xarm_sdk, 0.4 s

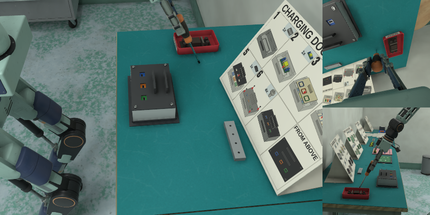R 558 118 156, 45 -1 -90, 2 100 -1, 31. Base. Camera 435 -707 687, 6 67 -74, 100 -8 0
arm.set_servo_cartesian([557.8, 117.6, 156.0, -179.6, 26.5, 179.1])
arm.set_gripper_position(189)
base.move(0.0, 0.0, 0.0)

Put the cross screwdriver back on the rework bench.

arm.set_servo_cartesian([512.3, 119.1, 105.1, -179.7, 23.0, 179.3])
arm.set_gripper_position(1)
base.move(-0.2, 0.0, 0.0)
